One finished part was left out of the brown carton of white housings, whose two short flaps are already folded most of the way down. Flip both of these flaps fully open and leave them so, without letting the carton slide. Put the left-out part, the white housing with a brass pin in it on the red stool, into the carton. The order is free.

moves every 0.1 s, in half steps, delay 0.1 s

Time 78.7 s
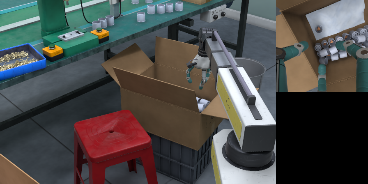C531 R569738654489599499487500599064t500460646i535520647m466520647e577677631

hold
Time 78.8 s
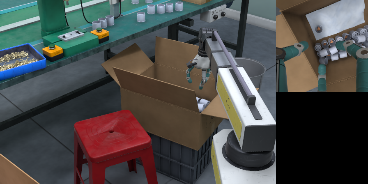C531 R569738654489599499487500599064t500460646i535520647m466520647e577677631

done
